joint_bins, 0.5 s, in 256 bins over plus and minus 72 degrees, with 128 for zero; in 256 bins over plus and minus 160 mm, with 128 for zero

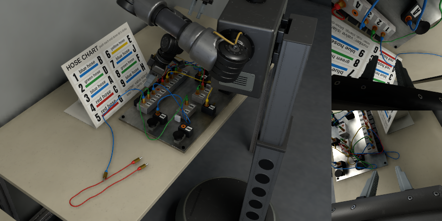R joints 105 92 -110 116 -60 22 -130, 384 -441 244, 20 54 -82, 94 -35 0, 40. L joints 106 -14 -123 126 -75 -22 -118, 420 53 189, 46 11 -88, -23 97 0, 40. Torso joints 874. Base. Camera -114 1291 1232, 26 -70 -67, -93 -36 1

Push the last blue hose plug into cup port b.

128 128 128 128 128 128 128 94 132 139 124 120 137 155 161 93 128 128 128 128
